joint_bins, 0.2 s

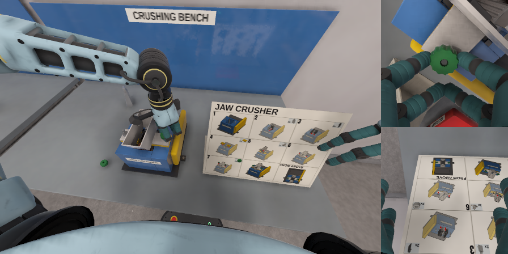R joints 90 99 -56 131 113 -115 -53, 283 -369 271, 0 0 -100, 0 100 0, 112, tips 19 -66 131, 19 66 131, -19 66 131, -19 -66 131. L joints -47 145 59 121 -61 71 109, 369 102 184, 0 0 -100, 80 60 0, 23, tips 19 19 130, 19 -20 131, -19 -6 126, -19 6 126. Torso joints 631. Camera 126 6 543, 60 5 -79, 9 -100 0

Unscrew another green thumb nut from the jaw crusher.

128 128 128 128 128 128 128 255 128 128 128 128 128 128 128 128 128 128 128 128 126 127 131 130 125 129 105 20 129 139 133 128 111 138 128 121 132 128 134 131 128
